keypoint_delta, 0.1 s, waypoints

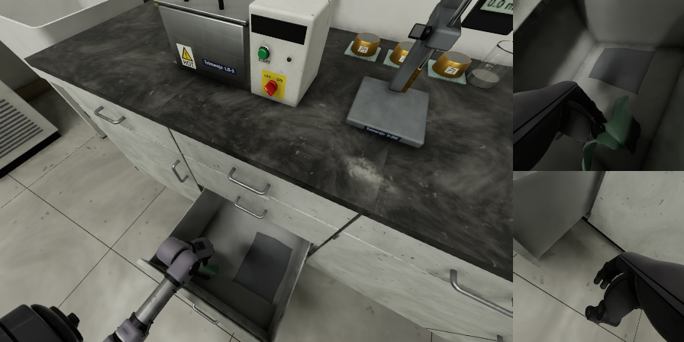R 223 813 -225, -21 90 -38, 43 43 79, 41, tips 15 19 124, 23 75 125, 5 75 125, -11 40 66, -27 38 59. L -216 875 132, -24 96 -16, -80 -29 -52, 0, tips 13 -40 124, 21 -49 125, 5 -48 125, -12 -43 55, -28 -40 51. Base. Head 29 57. Camera 1170, 0 84 54, 100 0 0

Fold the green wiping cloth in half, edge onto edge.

R500500500498498497502502504t500500501i500500500m500501499r500500500l500500500 L499500500501500500501500500t509459475i498524487m500520486r500502501l500500500 B500501500
